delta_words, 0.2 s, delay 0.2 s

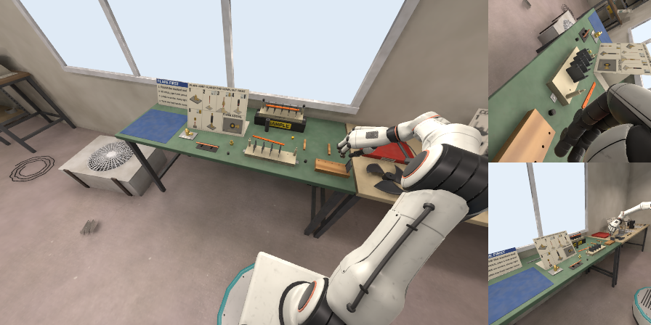R 520 582 576, 9 93 35, -95 -2 30, 14, tips 21 49 176, 34 84 178, 9 84 178, -14 57 94, -31 55 84. Base. Head 20 48. Camera 719, 0 75 67, 100 0 0

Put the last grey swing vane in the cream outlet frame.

R right 41 down 9 near 13 tipright 1 open 1t500499500r500500499l501500500 B500500500 E499500
